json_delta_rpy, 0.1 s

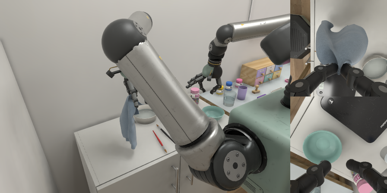R 529 -175 994, 14 0 -99, 75 66 11, 21, tips 0 -20 145, 23 102 129, 0 19 146, -23 102 129. L 537 240 1095, 0 -1 -100, 100 3 0, 0, tips 0 11 145, 23 -78 145, 0 -7 147, -23 -78 145. Camera -175 542 1510, 78 -39 -49, -48 -88 -5

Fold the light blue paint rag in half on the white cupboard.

{"right": {"grip": 0.16}}
